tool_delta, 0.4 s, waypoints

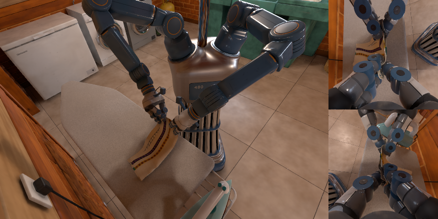R -69 574 494, 39 60 -70, -66 -35 -67, 0, tips 0 -8 117, 17 7 119, -17 8 119. L -6 573 433, -57 81 14, 66 35 67, 0, tips 0 6 117, 17 -9 120, -17 -10 120. Camera 1586, -7 73 68, 100 10 0

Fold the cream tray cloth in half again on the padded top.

R551541457507500509501t500513491i498491495m502491495 L533459444490501494500t500491494i498507497m501507496
